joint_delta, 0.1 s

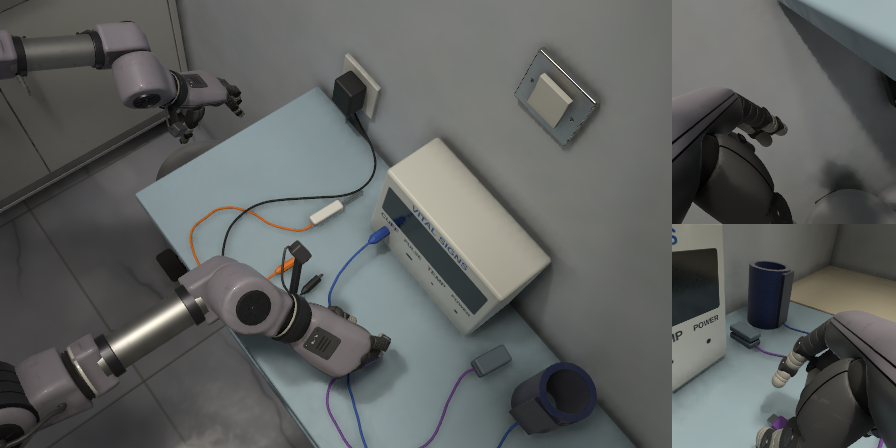R joints 4 22 86 -23 -57 98, 531 -521 895, 51 -3 -86, 21 -97 16, 22, tips 15 21 124, 23 71 125, 5 43 75, -11 40 67, -27 38 59. L joints 30 -16 40 153 36 -160, 594 -12 734, 0 0 -100, -100 0 0, 96, tips 15 12 123, 26 -105 124, 5 -106 125, -16 -106 122, -40 -102 103. Torso joints 516. Camera 270 -651 1855, 31 27 -91, 79 -61 9

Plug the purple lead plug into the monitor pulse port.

R514492478485466572501t500500500i500500500m500500500r500499499l500500499
